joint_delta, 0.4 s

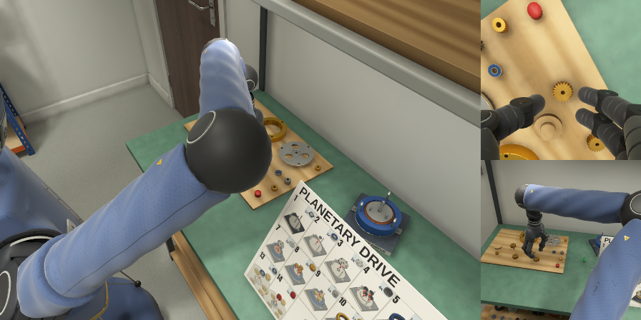R joints 137 22 -117 108 -70 38 24, 686 -49 74, 0 0 -100, -85 53 0, 39, tips 0 -31 177, 15 30 178, -15 30 178. Torso joints 340. Base. Camera 293 -747 844, 34 62 -71, 87 -49 -2

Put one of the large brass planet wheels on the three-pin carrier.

R482503500511510478507501t500500500i500500500m500501500 B500500500
